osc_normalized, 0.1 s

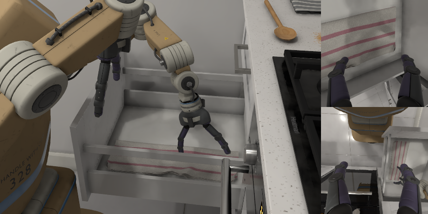R 327 44 834, -12 0 -99, 0 100 0, 126, tips 0 -74 146, 0 74 147. L 539 257 517, 28 -11 -95, 93 -19 30, 126, tips 0 74 146, 0 -74 146. Camera 543 -623 1245, -13 83 -55, 99 15 0

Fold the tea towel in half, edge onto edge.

[0.000, 0.000, 0.000, 0.000, 0.000, 0.000, -1.00, 0.000, 0.000, 0.000, 0.000, 0.000, 0.000, -0.046, 0.008, -0.011, 0.017, 0.032, 0.026, -1.00, 0.000, 0.000, 0.000, 0.000, 0.000, 0.000]
